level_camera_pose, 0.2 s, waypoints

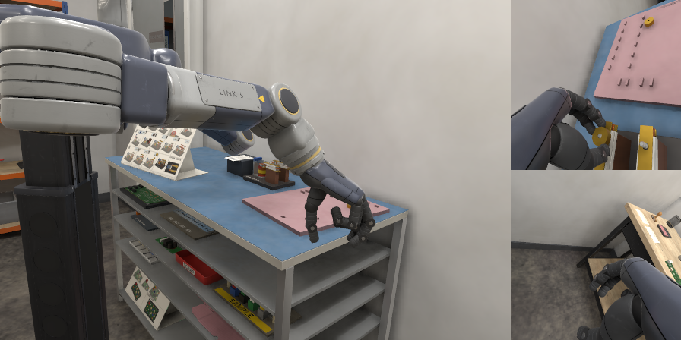R 143 253 554, 1 100 -1, 100 -1 -3, 49, tips 15 14 125, 24 79 126, 6 78 125, -10 40 66, -21 40 60. L 136 315 1421, 2 100 0, -97 2 22, 21, tips 15 -30 124, 25 -66 126, 6 -65 125, -10 -43 56, -22 -42 51. Base. Camera 428, 1 25 97, 100 -4 0
R536563388501600499600499497049t500500500i500500500m500500500r500500500l500500500 L534579605502600500403502522021t500500500i500500500m500500500r500500500l500500500 B500500500

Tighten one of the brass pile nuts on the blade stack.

R536563388501600500600499497049m500499500l499500499 L534579605500600501421501439034t501507500i499494499m500493500r500503504l500500503
